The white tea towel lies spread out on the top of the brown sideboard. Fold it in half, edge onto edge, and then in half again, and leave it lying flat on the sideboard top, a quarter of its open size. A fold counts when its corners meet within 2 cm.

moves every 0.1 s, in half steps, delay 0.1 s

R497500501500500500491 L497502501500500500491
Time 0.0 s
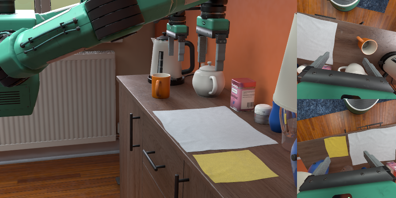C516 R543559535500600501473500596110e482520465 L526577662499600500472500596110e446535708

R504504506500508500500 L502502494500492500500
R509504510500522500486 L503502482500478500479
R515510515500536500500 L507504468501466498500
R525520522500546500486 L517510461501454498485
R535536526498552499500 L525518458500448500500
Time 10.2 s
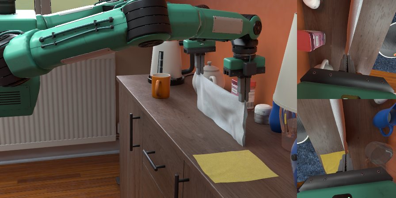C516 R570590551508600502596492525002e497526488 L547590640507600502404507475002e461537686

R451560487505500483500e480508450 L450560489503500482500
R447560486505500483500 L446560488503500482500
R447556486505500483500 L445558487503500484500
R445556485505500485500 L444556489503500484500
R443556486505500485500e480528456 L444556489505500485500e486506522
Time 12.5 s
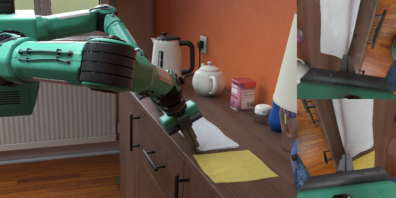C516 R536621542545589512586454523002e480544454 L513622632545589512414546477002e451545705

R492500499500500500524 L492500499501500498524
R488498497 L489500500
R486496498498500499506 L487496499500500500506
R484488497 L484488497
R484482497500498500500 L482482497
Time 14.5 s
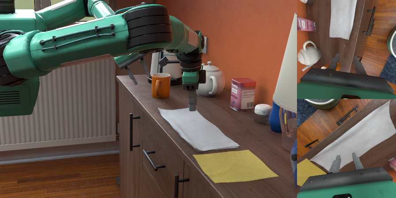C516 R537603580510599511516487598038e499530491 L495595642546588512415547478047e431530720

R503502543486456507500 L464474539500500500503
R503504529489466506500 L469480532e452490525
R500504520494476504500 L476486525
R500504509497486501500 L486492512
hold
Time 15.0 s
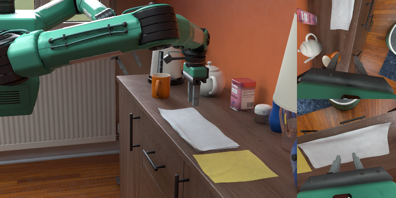C516 R539603592500600501478499598038e503531507 L486588652546588511415547478050e418529728

hold
hold
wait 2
R499500497
R500500496 L500502496
hold
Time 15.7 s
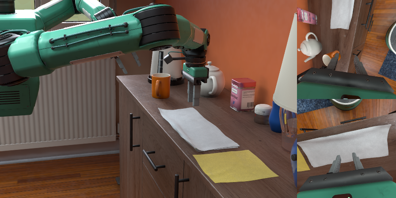C516 R539603593500600500474500597038e504531508 L485587653546588511415547478050e417529728

hold
hold
R501532498
R505566498
R508584497e510536517
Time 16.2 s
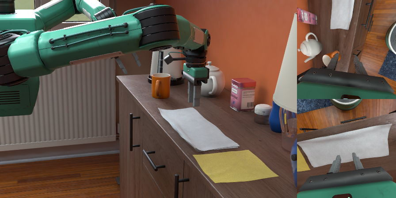C516 R539605592500600501475500597038e504533508 L485587652546588511415547478050e418529728

R508580497
R503560497
R498538499
R498516499
hold
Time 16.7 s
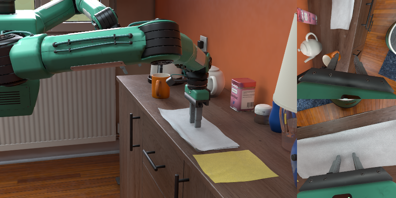C516 R541623592500600500475500597038e506541510 L485588652546588511415547478050e418529728

hold
hold
R498502499
R498506499
R498508499
R498510499
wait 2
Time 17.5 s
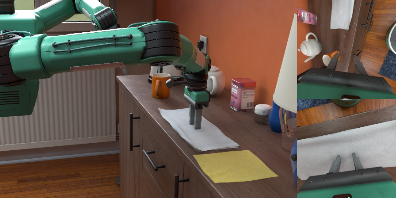C516 R541624592500600500475500597038e506541510 L485587652546588511415547478050e418529728

hold
hold
R498508499499498502493
hold
R498508499500500500493
hold
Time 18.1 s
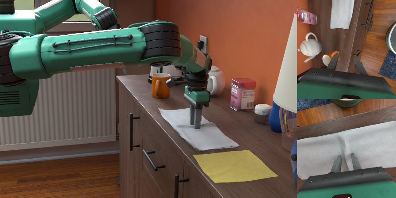C516 R541624592500600500474500596024e506542511 L485588653546588511415547478050e418529728

R497508497500500500493
hold
R497508497500500500493
hold
R499508497498500499496
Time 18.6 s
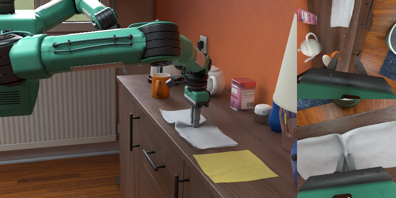C516 R541624592500600500474500597011e506542510 L485588653546588511415547478050e418529728

hold
R498508499500500500497
hold
hold
hold
R497508497
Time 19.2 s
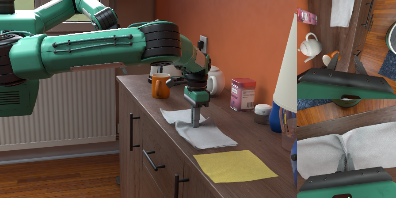C516 R541624592500600500474500597006e506542511 L485587652546588511415547478050e418529728

R498490499500500500504
R497472501
R499448508
R499428517 L496500498
R500416530
R500416539
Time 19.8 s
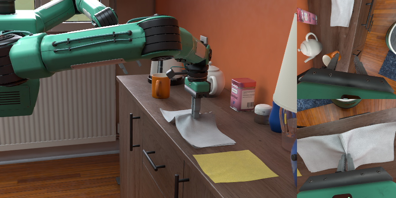C516 R541613594500600500474500596006e505537511 L485587652546588511415547478050e418529728

R500420546499500502500e495462552
R500422550
R501422553
R501424553
R502430546
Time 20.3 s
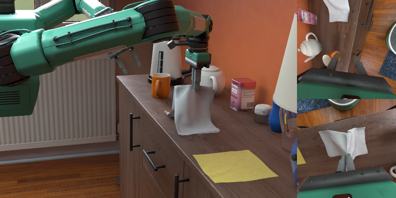C516 R542592607499600500474500597006e504528522 L485588653546588511415547478050e418529728

R499438537
R499446523
R500458511
R499474502
R498490499
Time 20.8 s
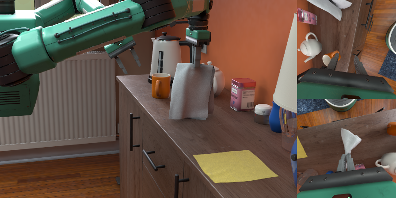C516 R542575616499600500474500597006e501522532 L485588653546588511415547478050e418529728

hold
R499502497500502500500
hold
hold
hold
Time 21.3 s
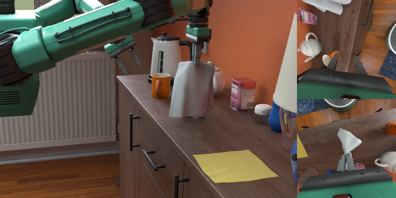C516 R542574616499600500474500597006e501522532 L485588653546588511415547478050e417529728

hold
hold
hold
hold
hold
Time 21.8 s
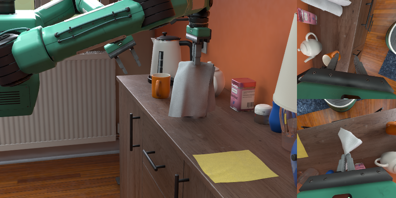C516 R542574616499600500475500597006e501522532 L485588653546588511415547478050e417529728

hold
hold
hold
hold
hold
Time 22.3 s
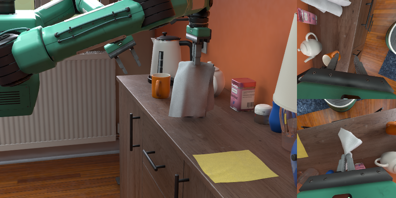C516 R542574616499600500475500597006e501522532 L485588653546588511415547478050e417529728

hold
hold
R500518489506500501500
R502536479512500503500e509518469
R506552466515500505500e512526453
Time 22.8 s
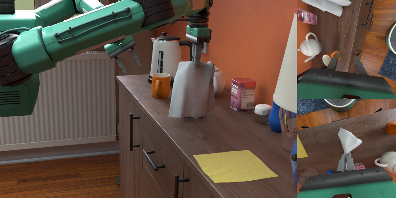C516 R542575615499600501475499597006e501522531 L485588653546588511415547478050e418529728

R508558456517500505500
R512566446518500503500
R515566439518500503500
R515564435515500505500
R514562432514500504500
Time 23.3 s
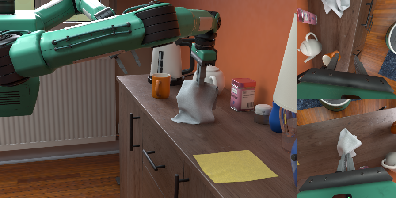C516 R546591604496599516475483595006e504532512 L485588653546588511415547478050e417529728

R515560430514500504500
R518560429514500504500e491540435
R518556429514500504500e489536441
R516554428514500504500
R517552427514500504500
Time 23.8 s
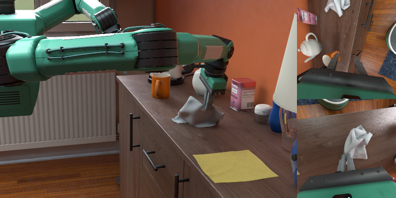C516 R550605587492596528475471593006e503544493 L485587652546588511415547478050e417529728

R519550425515500505500
R518542429515500505500
R515536435514500504500
R511526448511500500500
R508518462508500501500
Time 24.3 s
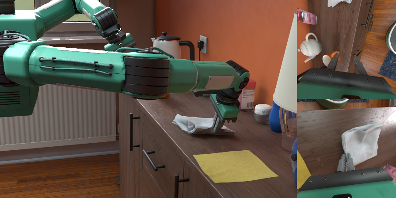C516 R555619566488590541477457587006e497555478 L485587652546588511415547478050e417529728

R505508478e496502494
R501504494502500501500e501494503
hold
hold
hold
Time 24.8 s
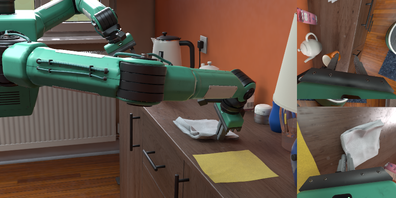C516 R557621561488588545477453585006e496557474 L485588652546588511415547478050e417529728

hold
hold
R497500503
hold
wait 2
R499502497500500500510
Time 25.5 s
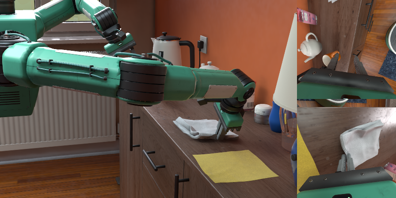C516 R557621561488588545477453585006e496557475 L485587652546588512415547478050e417529728

R500502496500500500520
R500498491
R500494489500502500506
R502488486
R503480484498500499510
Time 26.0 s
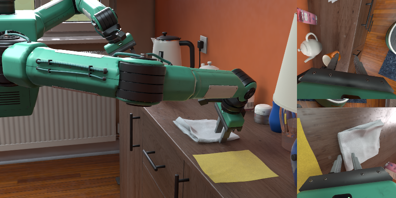C516 R557620560488588545477453585032e495556474 L485587652546588512415547478050e417529728

R501460487491500496500
R500442496479500493512
R497430507471500492500
R493426517468500493512
R490426528468500493500e520432559
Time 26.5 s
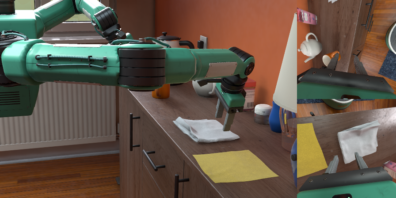C516 R558606558492595531476468592064e496548475 L485587652546588512415547478050e417529728

R489428535469500491509e518430564
R486434542471500492500
R485444544473500493505
R488456538478500495500
R491470531486500496500
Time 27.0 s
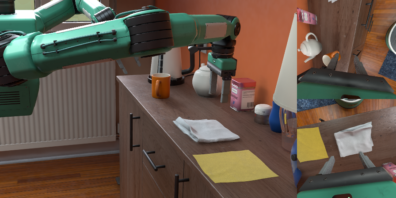C516 R555589569499600505475495597080e499532490 L485588652546588512415547478050e418529728

R493486517493500497500
hold
hold
hold
hold
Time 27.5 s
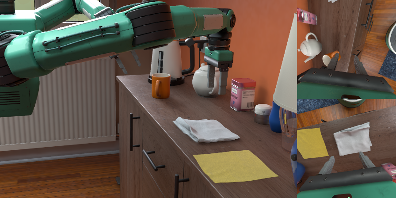C516 R554586572501600500475500597080e500529495 L485587652546588511415547478050e417529728

R486506513497510497496
R472510529493524491493
R461514544492534483493
R454518550489540480493
R454522552487544479493e504472561
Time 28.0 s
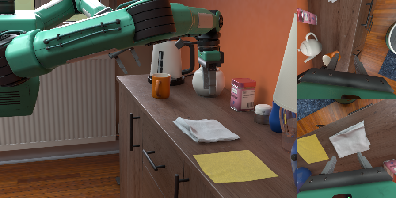C516 R548588579508600495494506600066e500527498 L485587652546588511415547478050e417529728

R455524553489546480493e504472571
R457528549489546480493
R459528545489546480493
R463528541489546480493
R465528540487546479493
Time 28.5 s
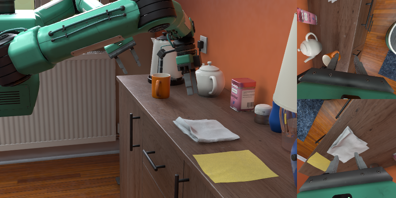C516 R537595592520595477537514592048e501521516 L485588652546588511415547478050e418529728

R470530535487546479493
R471528531490544478493
R474528526490544478495
R478528521489546480500
R483528514489546480500
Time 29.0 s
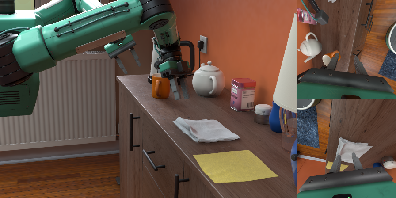C516 R530602600525588460570512570036e500521537 L485588653546588511415547478050e418529728

R487526510489544480500e489516565
R490524502489540480500
R493520497490536483500
R496514494493530486500
R501510494496522489500
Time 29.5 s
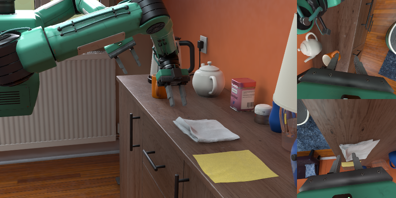C516 R527608603520579442593504536036e498526552 L485588653546588511415547478050e418529728

R501506494498512495500
hold
hold
R496502498
hold
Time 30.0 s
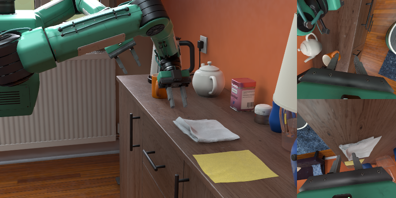C516 R528609602517577438597500526036e498528554 L485588653546588511415547478050e418529728

R500508489504500502500
R503522473514500504500
R505534459524500506500
R505542454529500508500
R503538462527500507500
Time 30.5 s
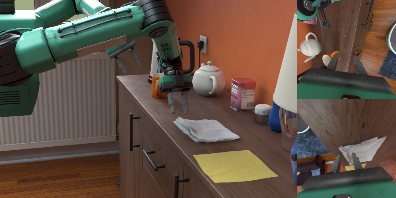C516 R528613598515582445596500526036e501528546 L485588653546588511415547478050e418529728

R501526477522500505500
R500514489512500503500
hold
R498502499502500501500
hold
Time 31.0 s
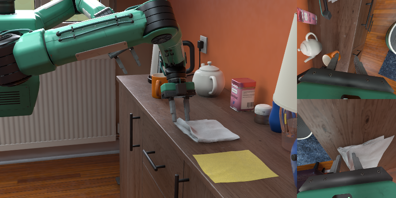C516 R529619592511590459596500526036e504530533 L485588653546588511415547478050e417529728

hold
hold
R499502497
R500502496
hold
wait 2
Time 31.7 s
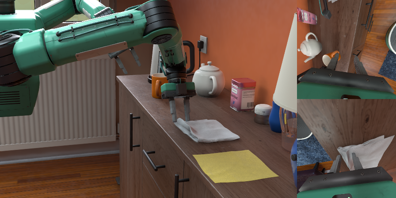C516 R529619592511591459596500526036e504530533 L485588653546588511415547478050e418529728

R499502497500500500493
hold
R499502497500502500493
hold
R498500499500500500493
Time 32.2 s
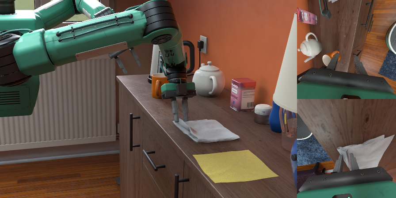C516 R529619592511591459597500526022e504531533 L485588653546588511415547478050e417529728

hold
R498500499500500500494
hold
R499502497500500500497
hold
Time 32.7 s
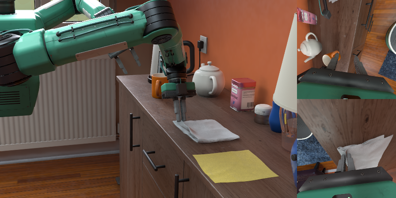C516 R529619592511591459597500526007e504531533 L485588653546588511415547478050e417529728

R499502497500500500497
hold
hold
R498500499501500498504
hold
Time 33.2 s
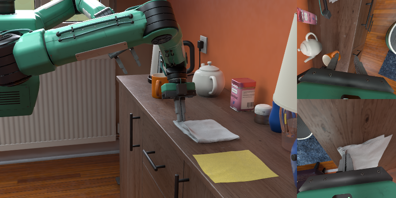C516 R529619592510591459597501526002e504531533 L485588653546588511415547478050e417529728

R499502497500500500500
R499502497
hold
hold
R496498498503500493500
R494498498505500485500
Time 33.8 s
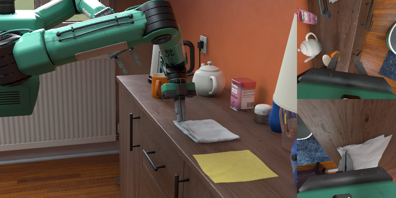C516 R529619592511591459597500526002e504531533 L485588653546588511415547478050e418529728

R492498494505500478500
R492496494507500475500
R490496493507500473500e491470496
R489500495507500473500e491472500
R489502495507500473500e492478503
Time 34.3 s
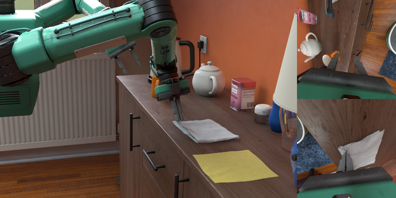C516 R528618591528589464595480525002e502525531 L485588653546588511415547478050e417529728

R490502493507500475500
R491502492505500478500
R491502492505500483500
hold
hold
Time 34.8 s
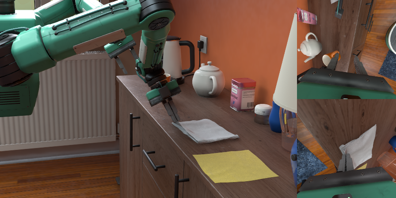C516 R525619590545583468589461524002e501521531 L485588653546588511415547478050e418529728

hold
hold
R496500498501500498514
R494500498501500498524
R493500497
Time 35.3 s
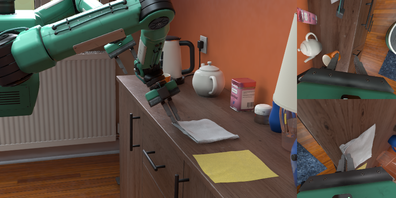C516 R525619590547583469588458523006e501521531 L485588653546588511415547478050e418529728

R491496496500500500506
R487488494
R483478493499500502508
R487464494502498510500
R492448494508496521510
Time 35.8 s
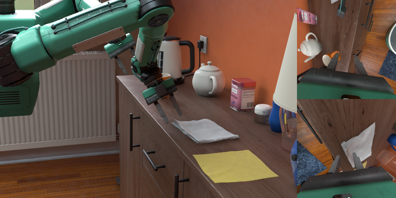C516 R523617589548582469588458523040e500519530 L485588653546588511415547478050e418529728

R500438491511496529500
R505436489511496531510
R512436488510496533500
R515438485510496533508e493494447
R521444483511498531500e494498454
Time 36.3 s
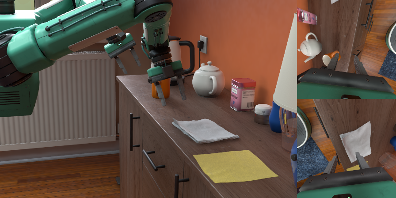C516 R523600587527594478595479524060e498515514 L485587652546588511415547478050e417529728

R523452482510498526504
R522464485508498521500
R518474488506498516500
R509486493
hold
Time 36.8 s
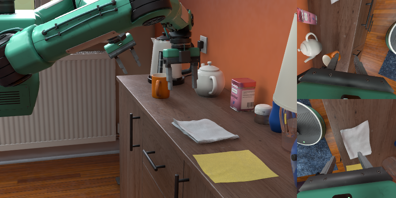C516 R529588583505599487597498526072e497516504 L485588652546588511415547478050e418529728

R498500499500500500500
hold
hold
hold
hold
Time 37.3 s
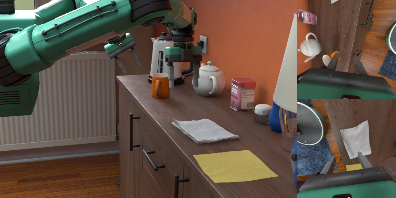C516 R529587583504599487597499526072e497516504 L485588652546588511415547478050e418529728

hold
hold
hold
hold
hold
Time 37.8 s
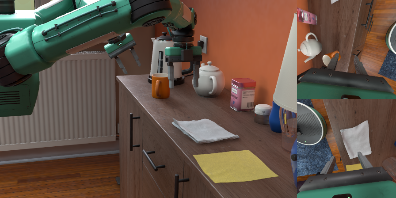C516 R529587583504599487597499526072e497516504 L485588652546588511415547478050e418529728

done
